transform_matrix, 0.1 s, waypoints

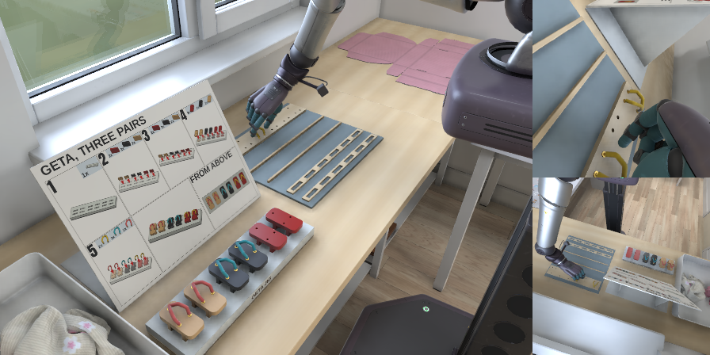R 634 -69 40, 34 -1 -94, 10 99 3, 28, tips 14 17 124, 15 77 125, 6 43 74, -10 40 66, -21 40 59. Base. Camera 58 839 703, 41 -67 -61, -85 -52 0
matrix: -0.934 0.102 0.343 0.634 0.106 0.994 -0.007 -0.069 -0.342 0.029 -0.939 0.040; gripper: 0.028; thumb: 0.014 0.017 0.124; index: 0.015 0.077 0.125; middle: 0.006 0.043 0.074; ring: -0.010 0.040 0.066; little: -0.021 0.040 0.059
base: 0.000 0.000 0.000

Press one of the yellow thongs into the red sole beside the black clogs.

matrix: -0.934 0.096 0.344 0.634 0.100 0.995 -0.006 -0.070 -0.343 0.029 -0.939 0.035; thumb: 0.015 0.017 0.124; middle: 0.006 0.044 0.074
